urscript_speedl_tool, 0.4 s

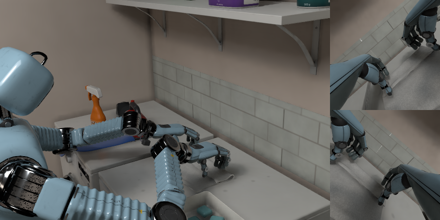R 122 646 1168, 18 98 13, 78 -22 58, 44, tips 16 59 127, 25 120 127, 6 119 127, -11 120 122, -27 122 106. L 43 647 1313, 20 98 8, -92 22 -33, 44, tips 16 -59 128, 25 -119 127, 7 -119 127, -11 -120 122, -27 -123 106. Camera 695, -2 34 94, 100 6 0

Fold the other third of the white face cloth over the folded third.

speedl(in_tool([0.007, -0.028, -0.015, 0.07, 0.00, 0.00]), a=5) # right
rq_move(150) # right
set_thumb([0.000, 0.000, 0.000]) # right
set_index([0.000, 0.000, 0.000]) # right
set_middle([0.000, 0.000, 0.000]) # right
set_ring([0.000, 0.000, 0.000]) # right
set_little([0.000, 0.000, 0.000]) # right
speedl(in_tool([0.005, 0.028, -0.016, -0.06, -0.01, 0.02]), a=5) # left
rq_move(152) # left
set_thumb([0.000, 0.000, 0.000]) # left
set_index([0.000, 0.000, 0.000]) # left
set_middle([0.000, 0.000, 0.000]) # left
set_ring([0.000, 0.000, 0.000]) # left
set_little([0.000, 0.000, 0.000]) # left
